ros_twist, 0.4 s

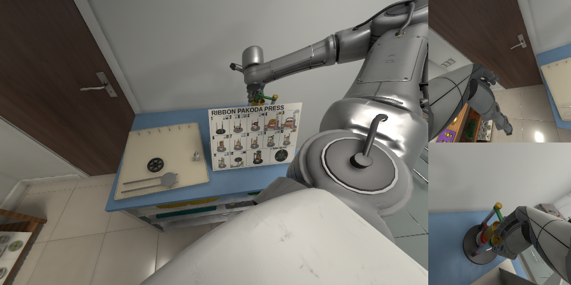R 535 -577 223, 0 2 -100, 24 -97 -1, 18, tips 16 32 134, 25 69 135, 7 65 135, -11 47 60. L 582 313 465, 0 0 -100, -100 0 0, 104, tips 9 10 133, 25 -112 135, 7 -113 135, -11 -113 131. Base. Head -35 50. Camera 116 -45 641, 52 -36 -77, -57 -82 0

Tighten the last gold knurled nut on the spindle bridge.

right_twist: {linear: {x: 0.001, y: 0.002, z: 0.002}, angular: {x: -0.02, y: 0.01, z: -1.97}}
right_gripper: {position: 0.004}
right_thumb: {thumb_x: 0.000, thumb_y: -0.009, thumb_z: 0.001}
right_index: {index_x: 0.002, index_y: 0.005, index_z: 0.002}
right_middle: {middle_x: -0.001, middle_y: 0.004, middle_z: 0.000}
right_ring: {ring_x: 0.000, ring_y: 0.000, ring_z: 0.000}
left_twist: {linear: {x: 0.001, y: 0.002, z: -0.001}, angular: {x: 0.00, y: 0.00, z: 0.00}}
left_gripper: {position: 0.104}
left_thumb: {thumb_x: 0.000, thumb_y: 0.000, thumb_z: 0.000}
left_index: {index_x: 0.000, index_y: 0.000, index_z: 0.000}
left_middle: {middle_x: 0.000, middle_y: 0.000, middle_z: 0.000}
left_ring: {ring_x: 0.000, ring_y: 0.000, ring_z: 0.000}
cmd_vel: {linear: {x: 0.000, y: 0.000}, angular: {z: 0.000}}
head: {pan: 0.00, tilt: 0.00}
